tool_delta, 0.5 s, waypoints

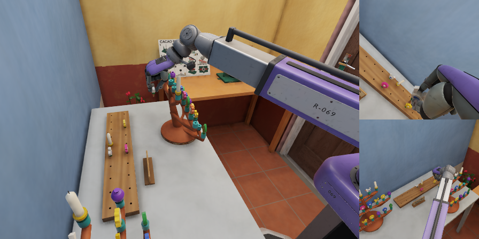R -84 350 662, -14 98 15, -96 -10 -25, 0, tips 15 40 121, 16 64 122, 7 32 70, -8 28 64, -16 31 56. Base. Camera 1468, 2 60 80, 100 -4 0

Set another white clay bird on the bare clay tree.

R467425462502516500500t502513494i502489497m500500500r500500499l500500501 B500500500
